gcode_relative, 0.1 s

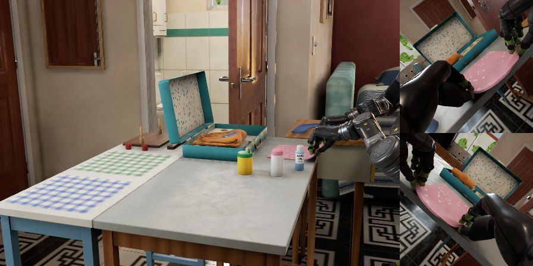R 378 -94 37, 46 19 -87, 82 29 49, 2, tips 15 35 126, 22 51 126, 3 53 127, -12 47 122, -28 49 110. L 383 60 38, 44 -21 -87, -81 33 -49, 0, tips 15 -37 126, 22 -51 126, 3 -51 126, -13 -47 122, -27 -49 109. Base. Camera 239 1677 460, 34 -92 -22, -94 -34 -2

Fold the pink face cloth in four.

T1 G91 G1 X3.4 Y0.5 Z5.2 A0.1 B1.5 C0.0 S0.0
T2 G91 G1 X3.9 Y-0.2 Z5.7 A0.0 B1.7 C0.0 S0.0
